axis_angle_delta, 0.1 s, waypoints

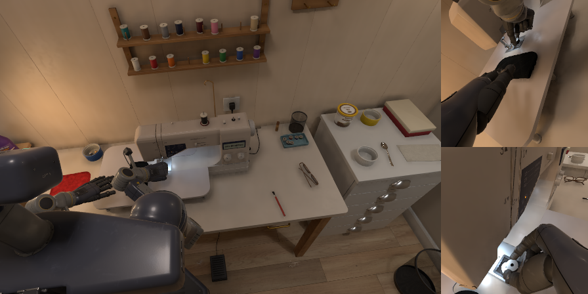R 494 -112 845, 57 10 -82, 17 -99 -1, 6, tips 15 32 124, 15 63 125, 6 44 67, -10 42 59, -21 41 54. L 363 124 842, 15 -7 -99, -70 70 -15, 29, tips 56 -104 74, 27 -144 97, 4 -153 101, -18 -145 98, -40 -123 85. Base. Camera -173 -343 1749, 64 -5 -77, -12 -99 -4

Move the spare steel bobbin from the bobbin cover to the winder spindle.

right position: 0.1 0.0 0.0; rotation: -0.07 0.99 -0.11 0.4; gripper: 0.0; thumb: 0.0 0.4 -0.1; index: 0.0 -0.4 -0.1; middle: 0.0 0.0 0.0; ring: 0.0 -0.1 0.0; little: 0.0 0.0 -0.1
left position: 0.0 0.0 0.0; rotation: 0.40 0.15 0.90 0.5; gripper: 2.9; thumb: 0.0 0.0 0.1; index: 0.0 0.1 0.1; middle: 0.0 0.0 0.0; ring: 0.0 0.0 0.0; little: 0.0 0.1 0.1
base: 0.0 0.0 0.0
